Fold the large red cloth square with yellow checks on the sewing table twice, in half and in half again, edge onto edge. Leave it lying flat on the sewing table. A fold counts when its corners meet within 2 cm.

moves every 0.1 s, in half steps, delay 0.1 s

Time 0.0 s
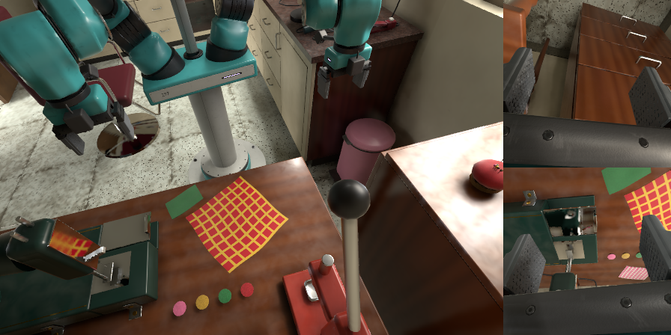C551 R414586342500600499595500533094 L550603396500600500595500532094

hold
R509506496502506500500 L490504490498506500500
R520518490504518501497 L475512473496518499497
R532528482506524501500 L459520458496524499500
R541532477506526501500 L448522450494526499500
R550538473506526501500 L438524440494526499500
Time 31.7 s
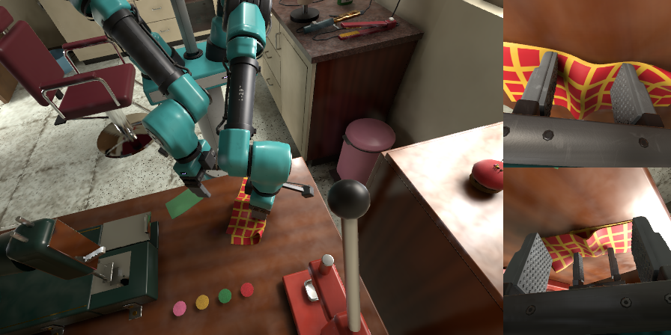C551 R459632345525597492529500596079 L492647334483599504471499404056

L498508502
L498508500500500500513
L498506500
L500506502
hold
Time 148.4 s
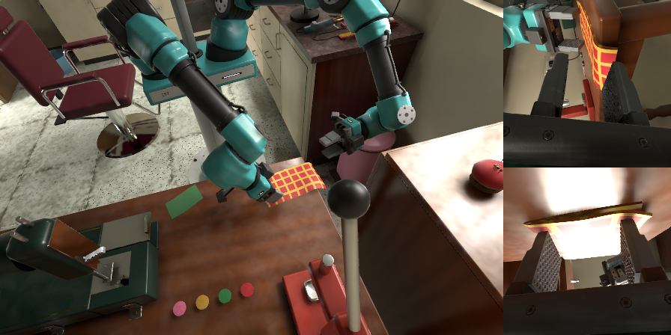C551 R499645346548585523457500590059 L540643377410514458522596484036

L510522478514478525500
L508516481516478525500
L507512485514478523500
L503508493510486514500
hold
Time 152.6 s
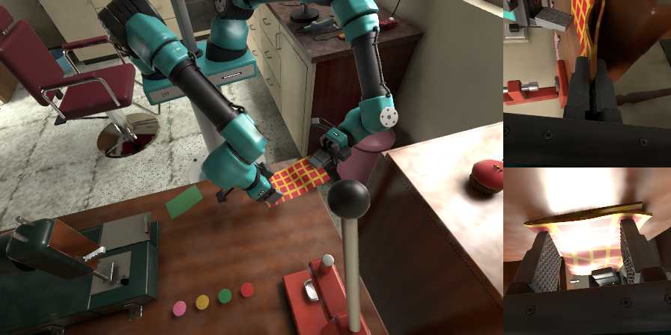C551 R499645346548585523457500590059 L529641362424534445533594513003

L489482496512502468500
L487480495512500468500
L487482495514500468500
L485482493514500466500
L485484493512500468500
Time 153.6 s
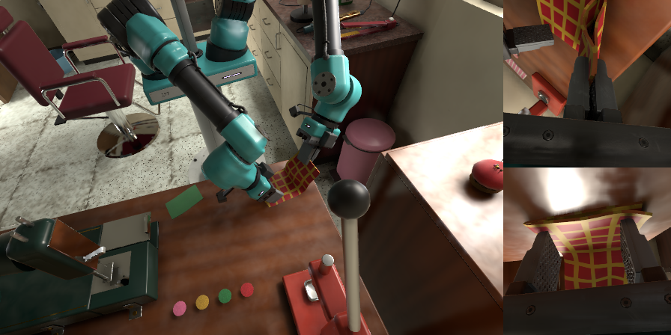C551 R499645346548585523457500590059 L521632359460582459579554530003

R498490502 L477494492512498468500
R494480501500502502500 L477496492512498468500
R481474494500504502500 L475496491512500468500
R466474487 L477498492512500468500
R444474481500504500500 L475500491512500468500
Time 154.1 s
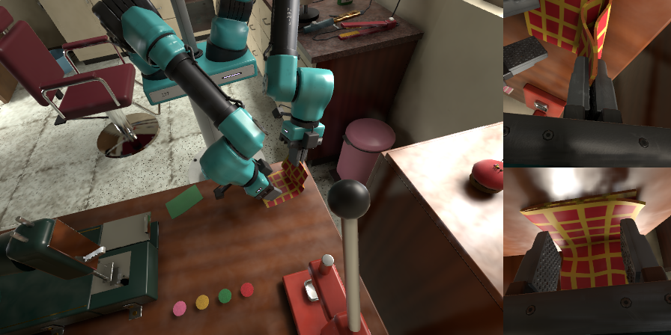C551 R497641346548585521459500591059 L515630357486594469591525535003

R433474479500504500500 L475504491512500468500
R425474476500504502500 L475504491512500470500
R426474474500504502500 L475508491512500470500
R418472472500504502500 L476508489512500468500
R408468471500504502500 L476508489512500468500
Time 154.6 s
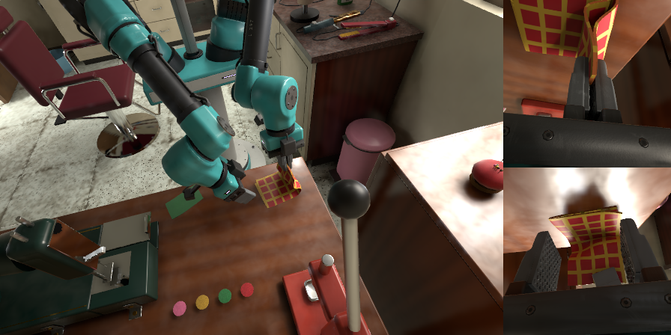C551 R478634340548586519463500593059 L509631355514597480593493536003

R404466470500504500500 L478512490510500469500
R402466468500504500500 L477516492510500469500
R410470471502504502500 L477520492512500468500
R423474475500504502500 L477520492512500470500
R444484481 L481522492511500472500
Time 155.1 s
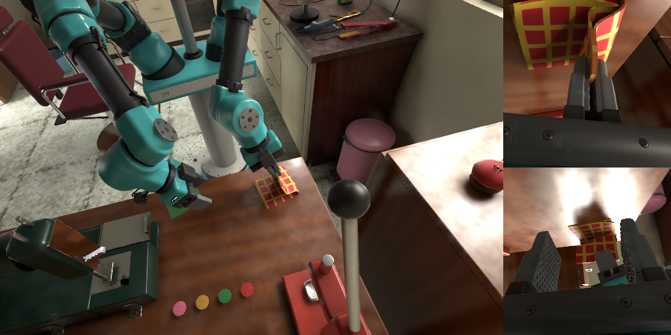C551 R452625332548586517466500594059 L502635352542590490587463533003

R466490487500502502500 L481522492511500472500
R487496495 L485522495511500472500
R496498499 L488518498509500473500
R500500500 L494508497505500485500
L498504500
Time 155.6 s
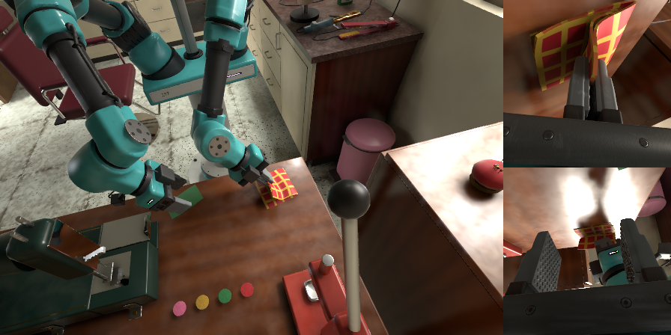C551 R446623330547587516468500595059 L498640351562578498575441529003

hold
hold
L498506498503500494500
L494510497504500489500
L493514497504500489500
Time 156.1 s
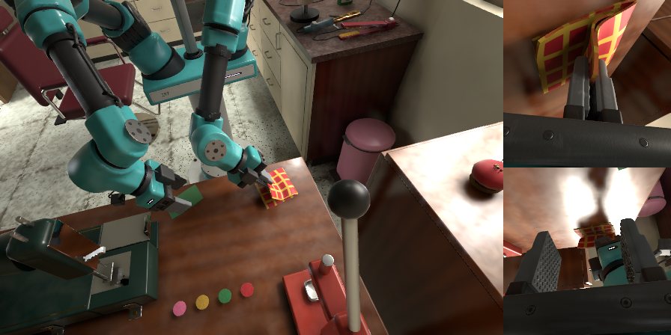C551 R446623330547587516468500595059 L498641350565576499573438528003

L496510497501500492509
L498508498501500494500
L496506497503500496510
L496500497502500498506
L496496499500500500500
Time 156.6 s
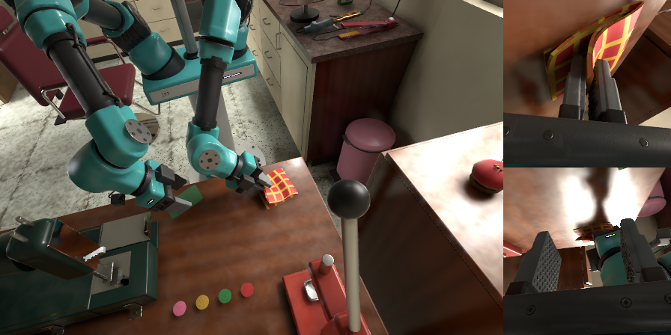C551 R446623330547587516468500595059 L497643349569572501569433526013

L494496499500500500503
L493496497500500500500
L489494496
L485494493
L481492492500500502500
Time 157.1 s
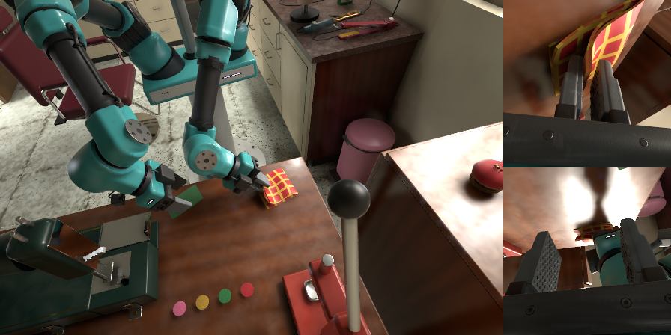C551 R446623330547587516468500595059 L494642349569572501569433527012

L481488492497500506500
L477482492496500509503
L477476492496500511505
L481468494493500517500
L485464495492500523503
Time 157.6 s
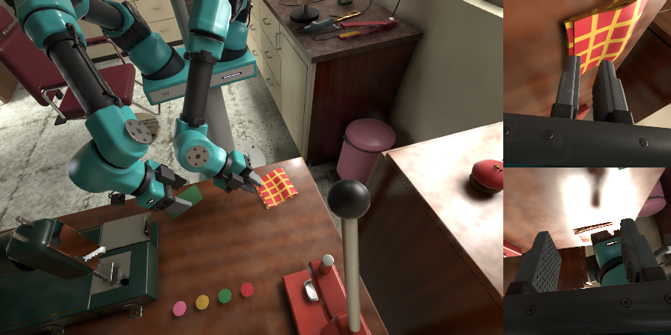C551 R446623330547587516468500595059 L489637347564577499574439529017

L487466495491500527500
L489470496491500525500
L494482499493500515500
L498494500
hold
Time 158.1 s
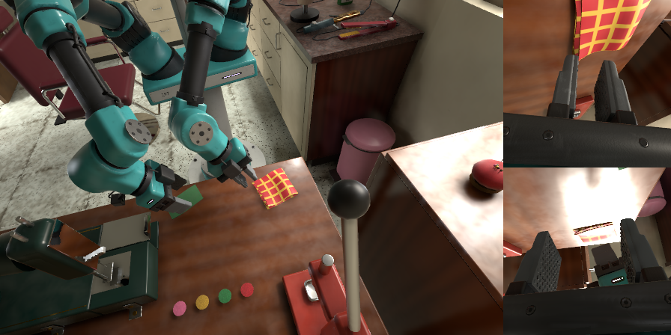C551 R446623330547587516468500595059 L486630346548587492584456532020

hold
L517506497501496514507
L534512492502492531514
L551514489501492537500
L557516488499492536512
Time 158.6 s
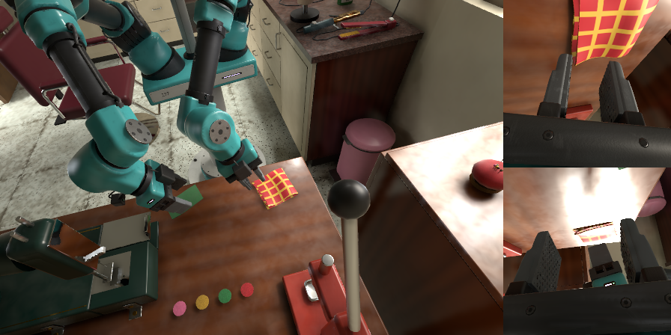C551 R446623330547587516468500595059 L492632344532594495589471535034

L557518488499490536500
L551520489501492537504
L536522494500494531500
L523524498500494522500
L510530502502496513500
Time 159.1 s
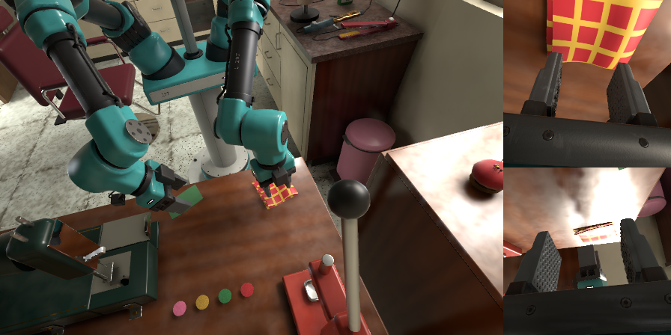C551 R446623330547587516468500595059 L504638342504600497591498542046

L507534503
L502530500
L500524500500500500505
L498518500
L498514498500500500506
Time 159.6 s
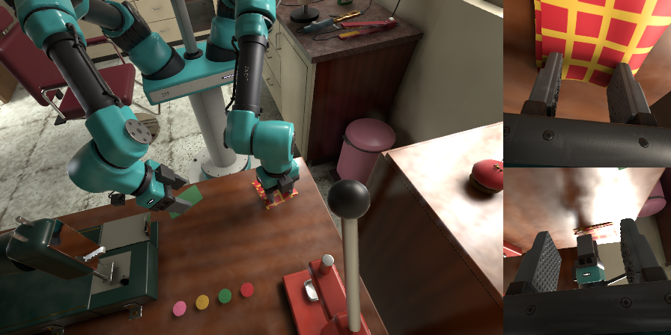C551 R446623330547587516468500595059 L504645343502600498591500542051

L498510498
L498506500
L498502502
L500496500
L500480500
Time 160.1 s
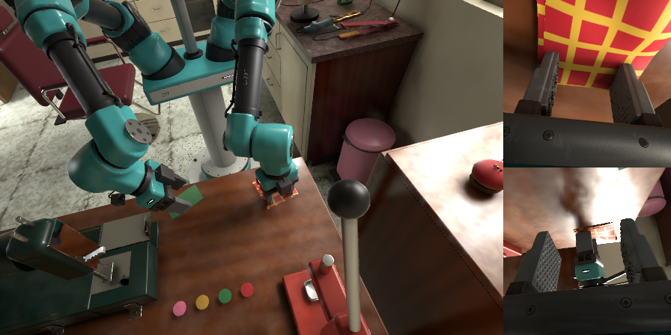C551 R446623330547587516468500595059 L504646342502600498591499542052

L500468502498500502504
L497468506500502502500
L494476511502502502508
L485480526501502504500
L479484545501502504506
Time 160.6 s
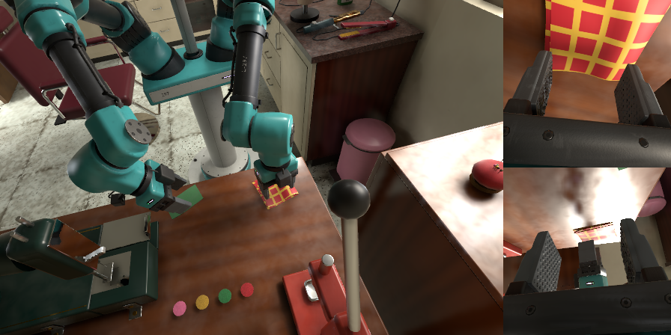C551 R446623330547587516468500595059 L503639345500600498591501541062

L473488560503502505500
L467488567503502507506
L467490567503502507500
L469490566503502505506
L476494554503502505500
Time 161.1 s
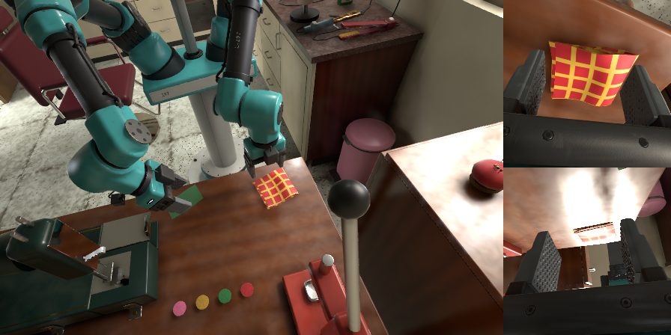C551 R446623330547587516468500595059 L494636362495600500592505540080

L480494543503502507500
L490498522
L497498507
hold
hold
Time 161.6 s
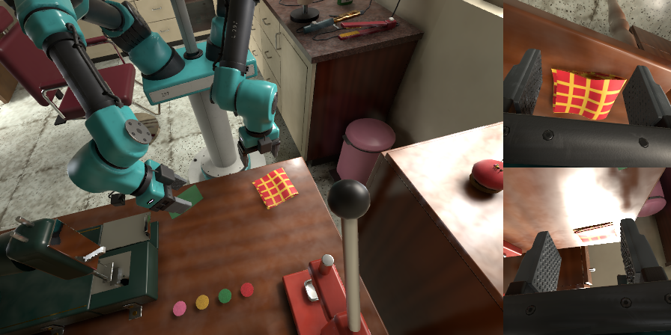C551 R446623330547587516468500595059 L492635368492600501592507539080

L516480511502500502503
L534460523503500505505
L549442532505500507500
L554436539505502507500
L560430540505502507500
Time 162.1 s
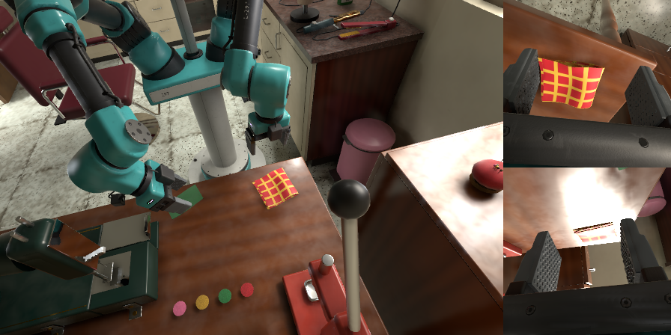C551 R446623330547587516468500595059 L501624375488599504592510539085

L556432537505500507505
L547444531505500507500
L536456525505500507500
L520476514
hold
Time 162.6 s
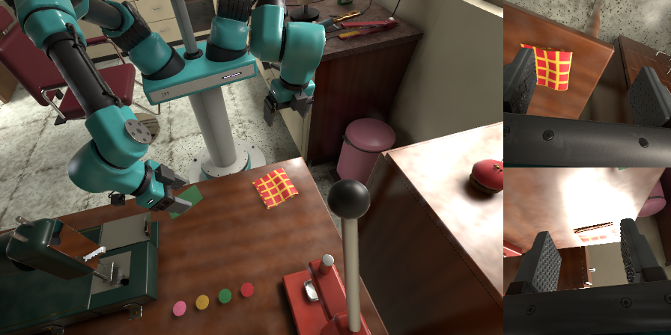C551 R446623330547587516468500595059 L512610382482598507591514539090

L500500500502500500500
hold
hold
hold
hold
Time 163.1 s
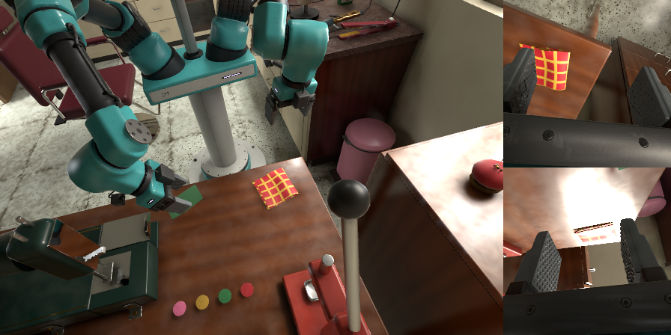C551 R446623330547587516468500595059 L512610382482598508591514539090

hold
hold
hold
hold
hold
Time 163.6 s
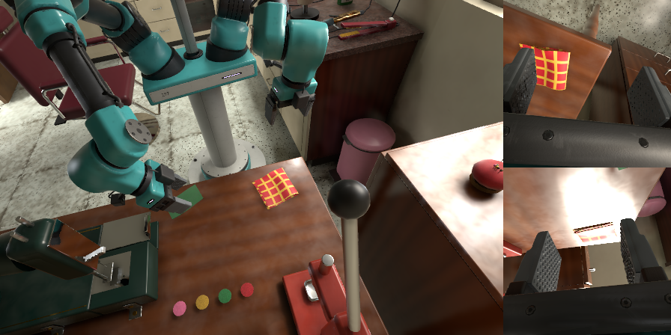C551 R446623330547587516468500595059 L512610382482598508591514539090

done
